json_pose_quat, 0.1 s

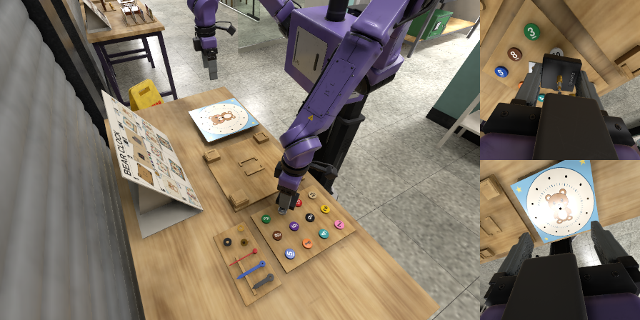R 481 -91 254, 0 0 -100, 0 -100 0, 94. L 390 418 86, 0 1 -100, -72 -69 0, 55. Base. Camera 636 738 646, -21 -65 -73, -95 32 -2
{"right": {"position": [0.481, -0.091, 0.254], "rotation": [0.000, 1.000, -0.001, 0.000], "gripper": 0.094}, "left": {"position": [0.390, 0.418, 0.086], "rotation": [0.004, -0.921, 0.391, 0.004], "gripper": 0.055}, "base": [0.000, 0.000, 0.000]}

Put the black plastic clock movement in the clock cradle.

{"right": {"position": [0.481, -0.091, 0.255]}, "left": {"position": [0.401, 0.350, 0.088], "rotation": [0.001, -0.875, 0.485, 0.000], "gripper": 0.049}}
